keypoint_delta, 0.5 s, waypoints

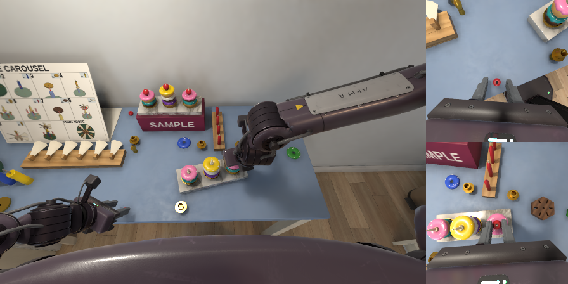R 74 535 296, -11 91 41, 97 0 24, 20. L -289 583 146, 18 91 38, 90 0 -43, 39. Base. Head -2 56. Camera 635, 0 83 56, 100 0 0

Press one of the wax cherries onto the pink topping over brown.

R500506500508500502493500498 L500500500500500500500500500 B500500500
